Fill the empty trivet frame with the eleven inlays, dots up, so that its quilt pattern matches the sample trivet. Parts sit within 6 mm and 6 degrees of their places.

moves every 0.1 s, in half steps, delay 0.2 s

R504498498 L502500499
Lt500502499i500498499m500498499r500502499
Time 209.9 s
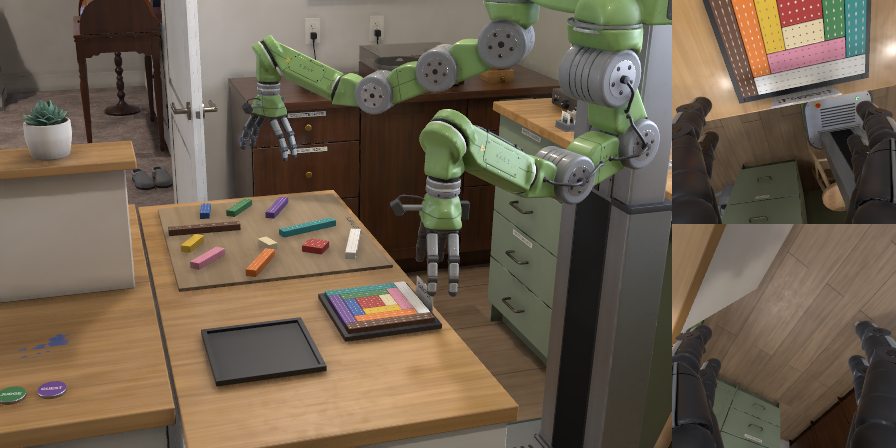C520 R460656821497600500423498563126t518426647i518574647m482574647r482426647e532611792 L547656619496600500497500600126t518574647i518426647m482426647r482574647e611622656

Lt500510495i500490495m500490495r500510495
Lt500519488i500480489m500480489r500520489
R504496498 Lt500523483i500476484m500476484r500524484
Lt500517485i500481486m500481486r500519486
hold
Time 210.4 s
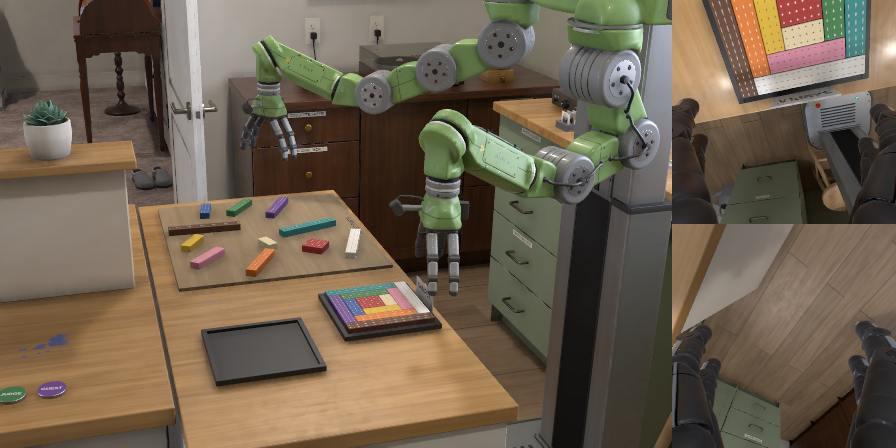C520 R460656821497600499423498563126t518426647i518574647m482574647r482426647e532611792 L547656620496600500497500600126t518588638i518412640m482412640r482588640e611622656

Lt500503497i500495496m500495496r500505496
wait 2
R504498498
R504502503504496500500
R505508509510490502500
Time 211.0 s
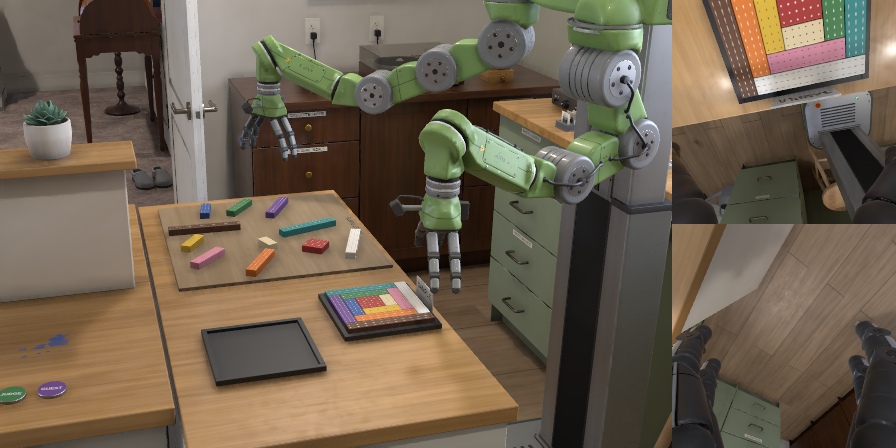C520 R460656821497600499423498563126t518426647i518574647m482574647r482426647e532611792 L547656620496600500497500600126t518601627i518398629m482398629r482602629e611622656

R507516517516482501500
R509522525521476500500
R511528533529468499500
R512530539535460498500
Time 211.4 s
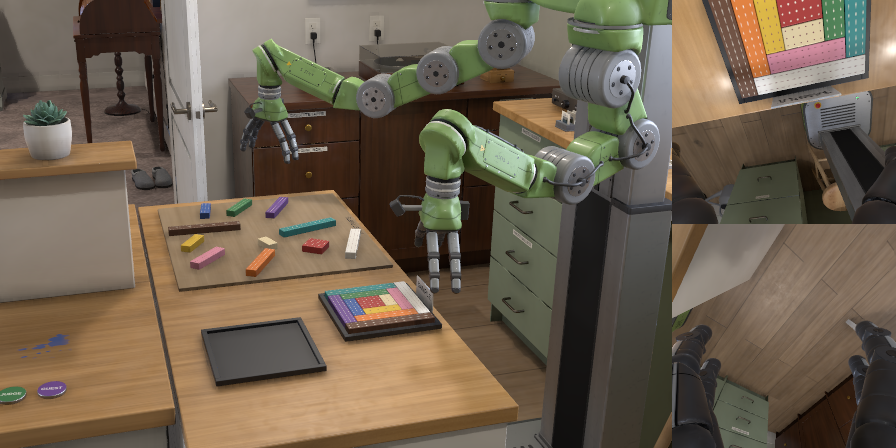C520 R461659824496600507417493556126t518426647i518574647m482574647r482426647e532613791 L547656620496600500497500600126t518601627i518398629m482398629r482602629e611622656

R512530544542454494500
R511526546547448491500
R512520548554442487500
R514512549559436483500
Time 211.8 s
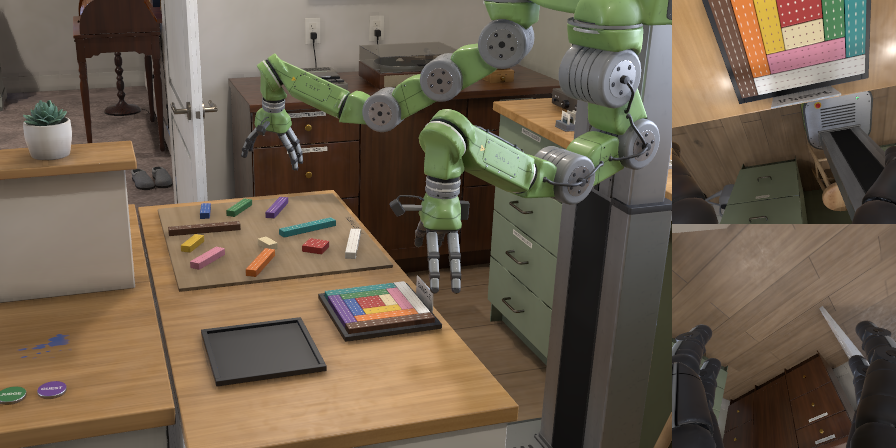C520 R462665833494595530405485527126t518426647i518574647m482574647r482426647e536621787 L547656620496600500497500600126t518601627i518398629m482398629r482602629e611622656

R515500546567432476500
R515488537572428469500
R513474525580428463500
R510454515585430460500
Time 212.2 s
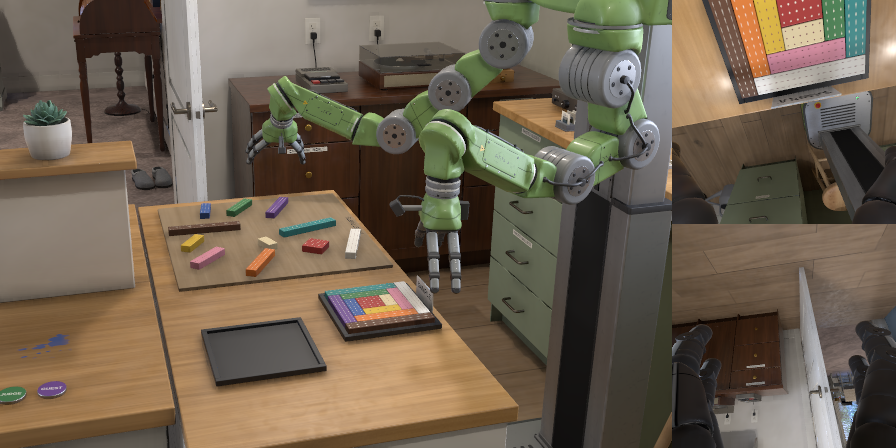C520 R464667844484577562403498477126t518426647i518574647m482574647r482426647e544634782 L547656620496600500497500600126t518601627i518398629m482398629r482602629e611622656

R500428504590434460500
R489400497591442463500
R476376488593450471500
R465358476594456478500
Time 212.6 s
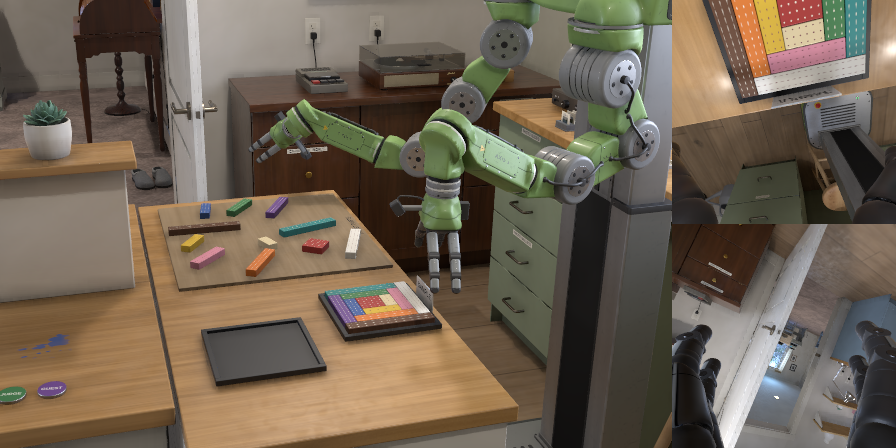C520 R464655848464540585429547448126t518426647i518574647m482574647r482426647e557646774 L547656619496600500497500600126t518601627i518398629m482398629r482602629e611622656

R458352459594460482500
R457352439593460483500
R459366418592460481500
R462382398595462479500
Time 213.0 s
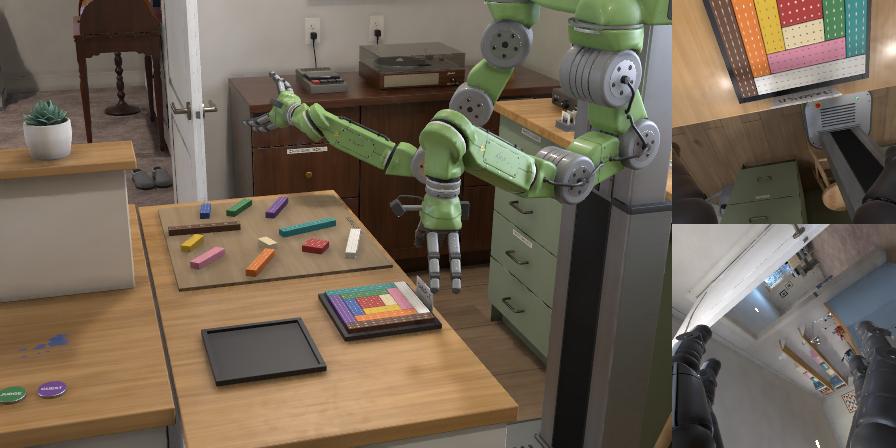C520 R456626841441492580453584473126t518426647i518574647m482574647r482426647e564650771 L547656619496600500497500600126t518601627i518398629m482398629r482602629e611622656

R467404382596464477500
R473426372595464475500
R480452368593466474500
R486474370589468471500e521474498
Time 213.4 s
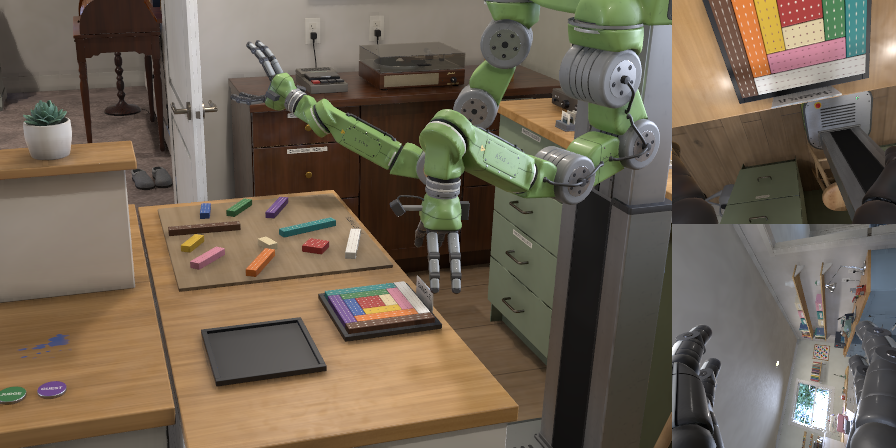C520 R447603819420462547469592523126t518426647i518574647m482574647r482426647e567652771 L547656619496600500497500600126t518601627i518398629m482398629r482602629e611622656

R488496369591468468500
R484522375592468461500
R488542405576470460500
R491550435564474462500 L502498499
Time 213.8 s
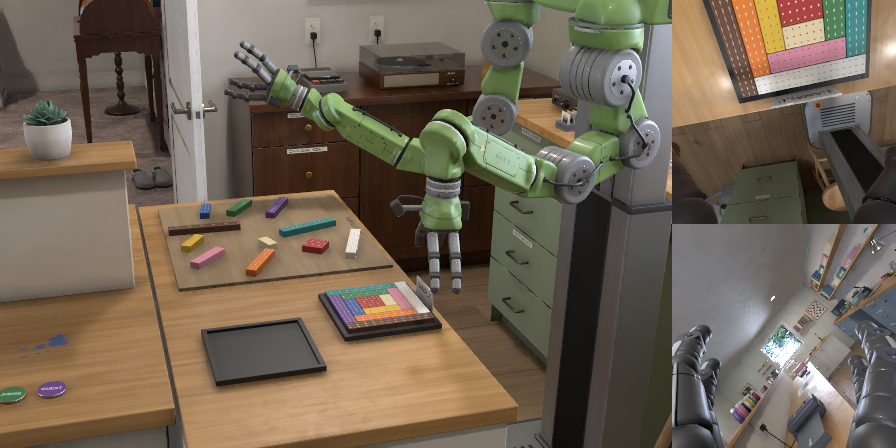C520 R443600793407464505476569568126t518426647i518574647m482574647r482426647e571649770 L547656619496600500497500600126t518601627i518398629m482398629r482602629e611622656

R495558455556478461500
R500562475549482461500
R509564491544486459500
R514564501541490458500
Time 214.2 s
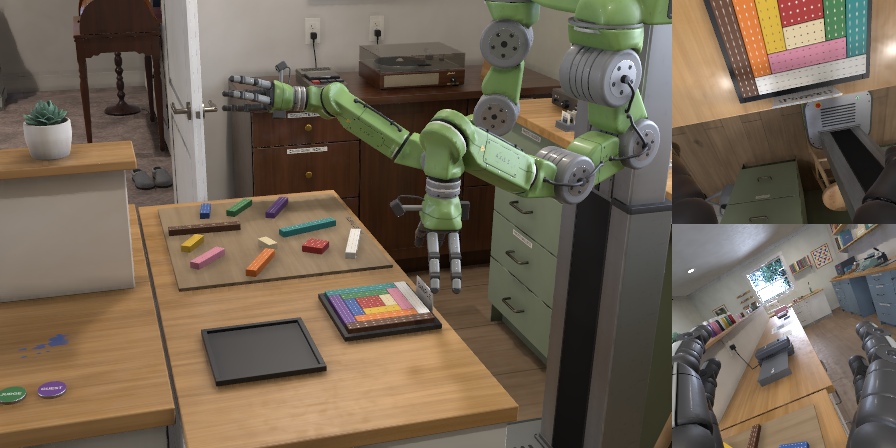C520 R441612779402493479478540589126t518426647i518574647m482574647r482426647e570647771 L547656619496600500497500600126t518601627i518398629m482398629r482602629e611622656

R519562510538492460500
R522556520534494462500
R525550525530498466500
R527542526527500470500
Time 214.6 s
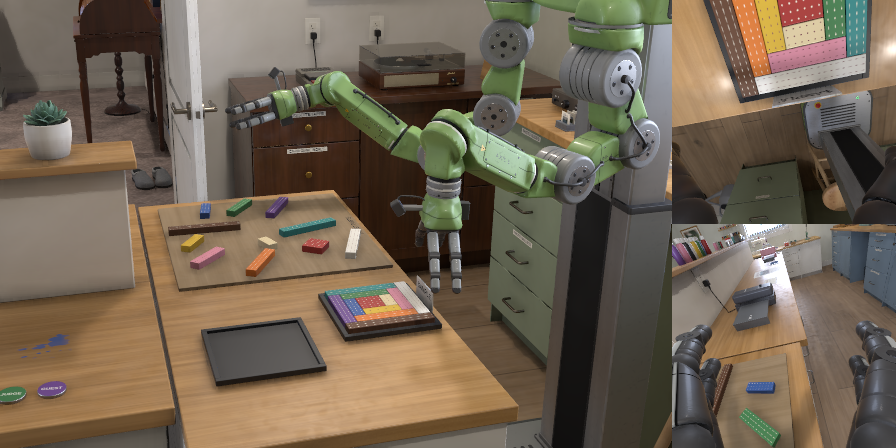C520 R444626780407526475480519596126t518426647i518574647m482574647r482426647e568644773 L547656619496600500497500600126t518601627i518398629m482398629r482602629e611622656

R527536526522500473500
R525526525519500476500
R522520520515500481500
R517514516510502485500
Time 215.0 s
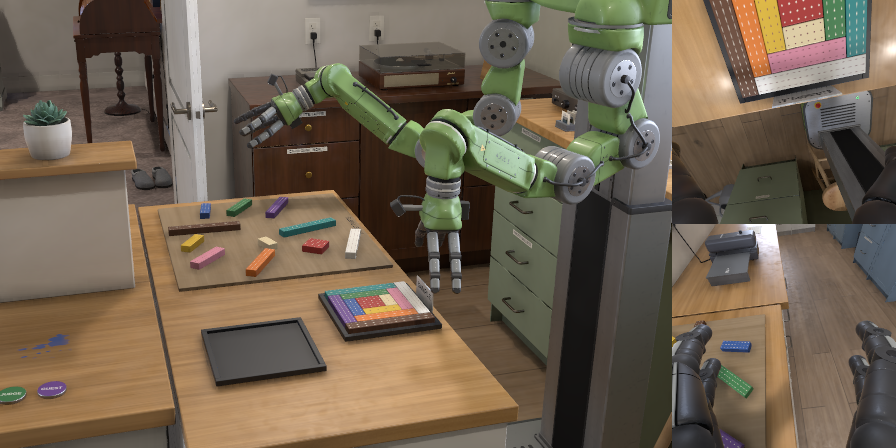C520 R449636786414548482482506598126t518426647i518574647m482574647r482426647e567642774 L547656619496600500497500600126t518601627i518398629m482398629r482602629e611622656

R513510511506502490500
R507504505504500495500
hold
hold
